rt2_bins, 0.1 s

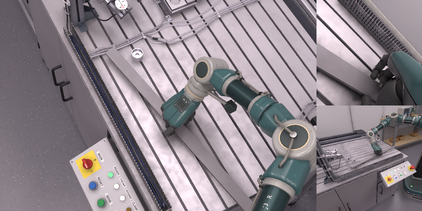R 261 -602 6, 0 0 -100, 54 84 0, 18, tips 17 23 106, 17 68 107, 6 45 64, -10 42 58, -22 41 52. Camera 215 21 1366, 8 -44 -89, -95 -29 6

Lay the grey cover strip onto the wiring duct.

0 128 128 129 128 128 128 218 128 128 128 128 128 128 128 128 128 128 128 128 128 128 128
